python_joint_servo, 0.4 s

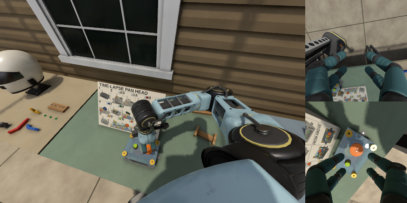R joints 56 46 -73 136 -112 100 100, 302 -114 181, 0 0 -100, -96 26 0, 47, tips 18 -31 131, 19 32 131, -19 31 131, -19 -31 131. L joints 96 120 -68 126 -76 113 44, 236 472 371, 0 0 -100, 82 57 0, 40, tips 19 28 131, 19 -28 131, -19 -28 131, -19 27 131. Torso joints 798. Base. Head -30 48. Camera 120 -38 677, 58 -34 -74, -50 -87 0
right.servo_j([0.980, 0.799, -1.278, 2.381, -1.956, 1.753, 1.753])
right.gripper.move(0.047)
right.move_thumb(0.018, -0.031, 0.131)
right.move_index(0.019, 0.032, 0.131)
right.move_middle(-0.019, 0.031, 0.131)
right.move_ring(-0.019, -0.031, 0.131)
left.servo_j([1.671, 2.090, -1.187, 2.203, -1.320, 1.972, 0.765])
left.gripper.move(0.040)
left.move_thumb(0.019, 0.028, 0.131)
left.move_index(0.019, -0.028, 0.131)
left.move_middle(-0.019, -0.028, 0.131)
left.move_ring(-0.019, 0.027, 0.131)
torso.move(0.798)
base.move(0.000, 0.000, 0.000)
head.move(-0.524, 0.838)

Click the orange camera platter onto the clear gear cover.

right.servo_j([1.016, 0.788, -1.230, 2.395, -1.879, 1.801, 1.772])
right.gripper.move(0.046)
right.move_thumb(0.019, -0.032, 0.131)
right.move_index(0.019, 0.031, 0.131)
left.servo_j([1.672, 2.091, -1.187, 2.204, -1.320, 1.973, 0.765])
left.move_ring(-0.019, 0.029, 0.131)
